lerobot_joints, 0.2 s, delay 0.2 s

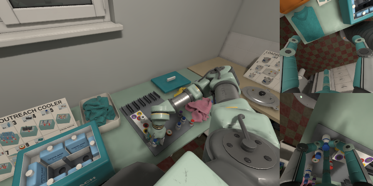R joints 76 68 -118 129 -144 74 -124, 301 -327 80, 0 0 -100, 99 -11 0, 16, tips 0 -17 146, 13 7 146, -14 8 146. L joints -14 133 16 85 -85 111 -119, 412 465 541, 0 0 -100, 0 -100 0, 142, tips 0 82 147, 71 -41 147, -71 -41 147. Torso joints 487. Base. Head -38 41. Camera 91 -52 731, 59 -46 -66, -62 -79 0
{"right_j1.pos": 75.7, "right_j2.pos": 68.0, "right_j3.pos": -118.3, "right_j4.pos": 129.0, "right_j5.pos": -144.1, "right_j6.pos": 73.8, "right_j7.pos": -123.5, "right_grip.pos": 11, "right_thumb_x.pos": 0.0, "right_thumb_y.pos": -16.6, "right_thumb_z.pos": 146.1, "right_index_x.pos": 12.8, "right_index_y.pos": 7.1, "right_index_z.pos": 145.7, "right_middle_x.pos": -13.9, "right_middle_y.pos": 8.4, "right_middle_z.pos": 146.3, "left_j1.pos": -14.0, "left_j2.pos": 132.9, "left_j3.pos": 16.4, "left_j4.pos": 85.1, "left_j5.pos": -84.9, "left_j6.pos": 111.4, "left_j7.pos": -118.9, "left_grip.pos": 100, "left_thumb_x.pos": 0.0, "left_thumb_y.pos": 82.0, "left_thumb_z.pos": 146.6, "left_index_x.pos": 71.1, "left_index_y.pos": -41.0, "left_index_z.pos": 146.5, "left_middle_x.pos": -71.1, "left_middle_y.pos": -41.0, "left_middle_z.pos": 146.5, "t1.pos": 487.3, "forward.pos": 0.0, "left.pos": 0.0, "turn_left.pos": 0.0, "pan.pos": -38.1, "tilt.pos": 41.2}

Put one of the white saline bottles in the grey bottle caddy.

{"right_j1.pos": 87.0, "right_j2.pos": 67.2, "right_j3.pos": -114.0, "right_j4.pos": 137.3, "right_j5.pos": -137.3, "right_j6.pos": 87.4, "right_j7.pos": -126.0, "right_grip.pos": 0, "right_thumb_x.pos": 0.0, "right_thumb_y.pos": -6.8, "right_thumb_z.pos": 141.3, "right_index_x.pos": 2.0, "right_index_y.pos": 2.0, "right_index_z.pos": 139.8, "right_middle_x.pos": -2.0, "right_middle_y.pos": 0.4, "right_middle_z.pos": 139.3, "left_j1.pos": -14.1, "left_j2.pos": 132.9, "left_j3.pos": 16.4, "left_j4.pos": 85.0, "left_j5.pos": -84.8, "left_j6.pos": 111.4, "left_j7.pos": -118.9, "left_grip.pos": 100, "left_thumb_x.pos": 0.0, "left_thumb_y.pos": 82.0, "left_thumb_z.pos": 146.6, "left_index_x.pos": 71.1, "left_index_y.pos": -41.0, "left_index_z.pos": 146.5, "left_middle_x.pos": -71.1, "left_middle_y.pos": -41.0, "left_middle_z.pos": 146.5, "t1.pos": 487.4, "forward.pos": -0.1, "left.pos": -0.2, "turn_left.pos": 0.0, "pan.pos": -37.9, "tilt.pos": 41.2}
